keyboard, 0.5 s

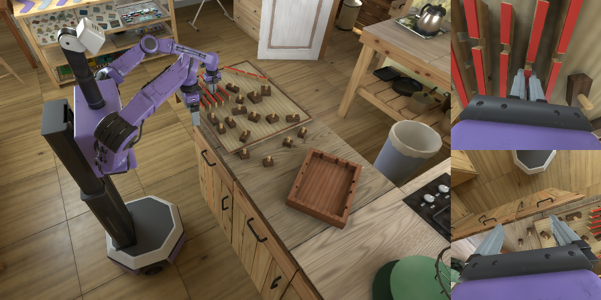R -132 730 828, 0 100 0, -34 0 94, 94. L -79 1029 1377, 0 100 -1, 88 0 48, 11. Base. Camera 1067, 0 75 66, 100 0 0

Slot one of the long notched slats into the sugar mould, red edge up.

L> a2 r76 s3 q3 x11
